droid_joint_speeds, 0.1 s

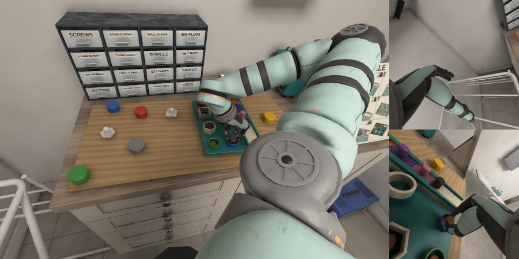R joints 81 113 -102 132 -134 119 -43, 212 -482 56, -1 0 -100, -80 -59 0, 10, tips 13 23 104, 13 55 105, 5 37 53. L joints 114 75 -69 105 125 -107 91, 480 202 369, 0 0 -100, -100 0 0, 81, tips 13 10 103, 18 -89 104, 3 -90 105. Torso joints 275. Base. Head -52 42. Camera 92 -66 494, 40 -58 -71, -78 -62 7

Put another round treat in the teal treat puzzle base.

[0.00, 0.00, 0.00, 0.01, 0.00, 0.00, 0.01, 0.85, 0.002, -0.011, 0.001, -0.001, 0.014, 0.001, 0.000, 0.000, 0.000, 0.01, 0.01, 0.00, 0.01, 0.01, 0.00, 0.01, 0.00, 0.000, 0.000, 0.000, 0.000, 0.000, 0.000, 0.000, 0.000, 0.000, 0.000, 0.000, 0.000, 0.00, 0.00, 0.00]
